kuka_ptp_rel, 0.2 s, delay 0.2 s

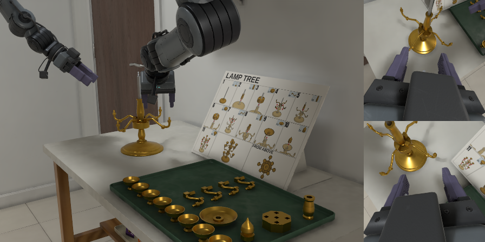R joints 7 27 -64 103 -1 -42 27, 360 33 197, 47 48 -74, 72 -70 1, 68. L joints 8 83 -72 111 7 11 44, 317 316 248, 47 -61 -64, -79 -61 0, 60. Torso joints 702. Base. Camera -497 -855 450, 71 66 -25, 67 -74 -2

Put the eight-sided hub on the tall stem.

R: PTP_REL {A1 -2.38, A2 5.49, A3 1.45, A4 2.20, A5 -0.05, A6 3.41, A7 1.16}
R: GRIP(72.6)
